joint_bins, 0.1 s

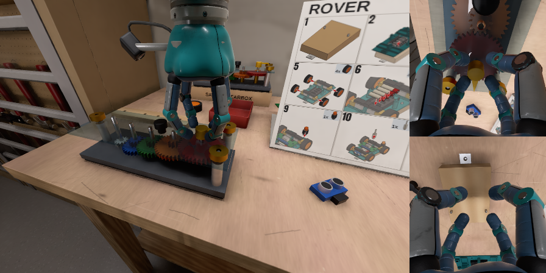R joints 53 97 -52 91 101 -86 -42, 406 -562 139, 0 0 -100, 62 78 0, 37, tips 0 -25 123, 26 0 123, 0 25 123, -25 0 123. L joints 84 49 -77 127 -91 84 155, 332 131 87, 0 0 -100, 50 86 0, 31, tips 0 22 123, 22 0 123, 0 -22 123, -22 0 123. Torso joints 407. Base. Head 26 33. Camera 157 39 199, 75 37 -55, 44 -90 0

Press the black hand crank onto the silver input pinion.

128 128 128 128 128 128 128 75 128 128 128 128 128 128 128 128 128 128 128 128 129 129 129 128 129 129 128 63 128 128 128 128 128 128 128 128 128 128 128 128 128 128 128 128 128 128
